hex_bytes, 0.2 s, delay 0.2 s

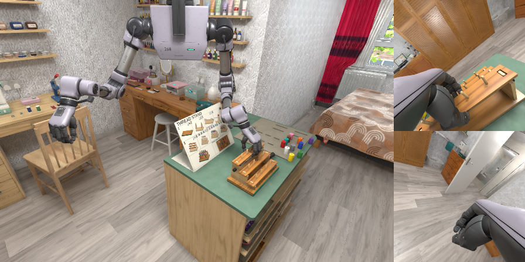R -512 452 710, 0 100 0, -18 0 -98, 3, tips 15 37 125, 21 56 125, 5 55 125, -12 57 122, -30 57 109. L 291 634 893, 0 100 0, -71 0 70, 37, tips 15 -21 124, 23 -72 125, 5 -73 125, -13 -72 121, -32 -68 109. Base. Camera 1510, 1 49 87, 100 -2 0

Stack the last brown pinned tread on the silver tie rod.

800800800800800800F558008008008008008008008008008008008008008008008027FF80980080080097C7F191383F80D75A82980079B81C7FE7CA80A8057EA800800800800
